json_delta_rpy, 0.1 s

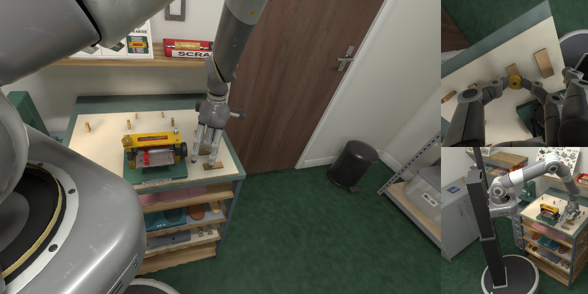R 616 51 858, 0 0 -100, -97 -24 0, 22, tips 0 -23 175, 30 102 173, 0 22 177, -30 101 174. Base. Camera 65 -191 1374, 70 26 -66, 45 -88 13

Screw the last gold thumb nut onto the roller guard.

{"arm": {"position": {"x": -4.8, "y": 4.1, "z": 22.5}, "rotation": {"roll": 0.0, "pitch": 0.0, "yaw": 0.2}, "grip": 0.05}}
